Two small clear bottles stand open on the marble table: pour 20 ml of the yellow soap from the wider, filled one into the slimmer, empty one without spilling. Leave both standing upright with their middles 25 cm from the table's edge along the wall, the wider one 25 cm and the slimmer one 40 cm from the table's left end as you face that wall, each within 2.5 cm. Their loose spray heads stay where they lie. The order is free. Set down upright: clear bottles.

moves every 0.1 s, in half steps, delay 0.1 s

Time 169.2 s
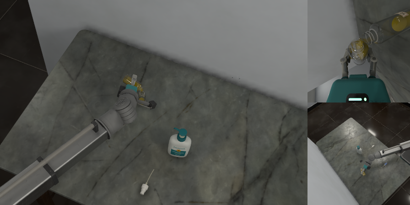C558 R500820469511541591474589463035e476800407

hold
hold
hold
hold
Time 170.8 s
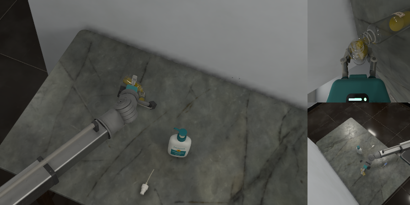C558 R500821469511543590473588461035e476799408

hold
hold
hold
hold
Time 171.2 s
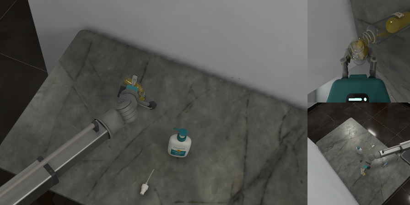C558 R500821469511543590473588461035e476799408

hold
hold
hold
hold
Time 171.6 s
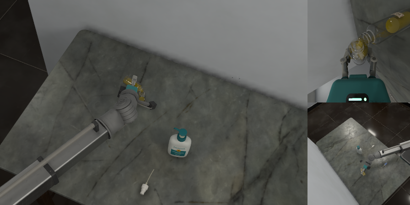C558 R500821469511543590473588461035e476799408

hold
hold
hold
hold
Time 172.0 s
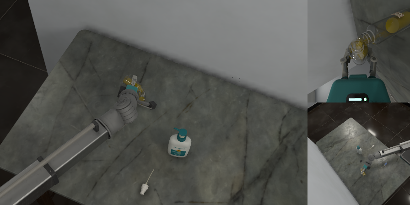C558 R500821469511543590473588461035e476799408

hold
hold
hold
hold
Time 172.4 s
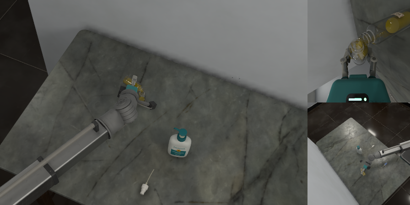C558 R500821469511543590473588461035e476799408

hold
hold
hold
hold
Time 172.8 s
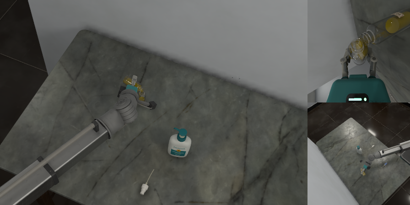C558 R500821469511543590473588461035e476799408

hold
hold
hold
hold
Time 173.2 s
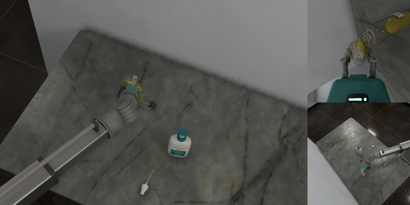C558 R500821469511543590473588461035e476799408

hold
hold
hold
hold
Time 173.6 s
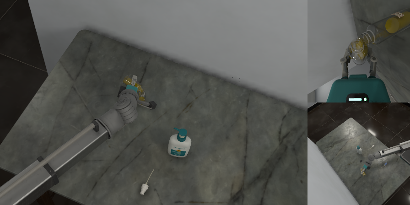C558 R500821469511543590473588461035e476799408

hold
hold
hold
hold
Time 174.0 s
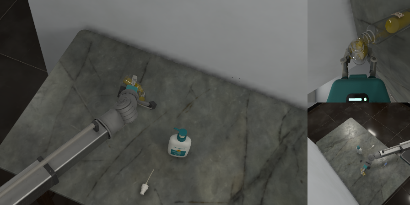C558 R500821469511543590473588461035e476799408

hold
hold
hold
hold
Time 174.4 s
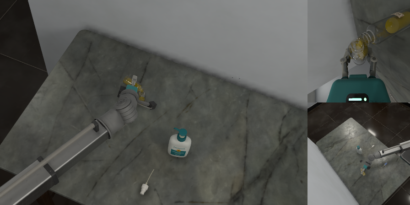C558 R500821469511543590473588461035e476799408

hold
hold
hold
hold
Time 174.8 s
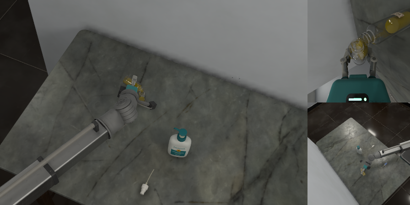C558 R500821469511543590473588461035e476799408

hold
hold
hold
hold
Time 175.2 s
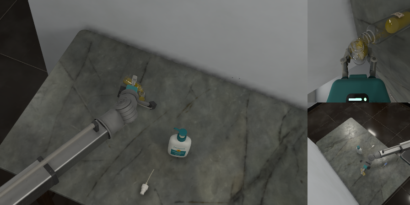C558 R500821469511543590473588461035e476799408

hold
hold
hold
hold
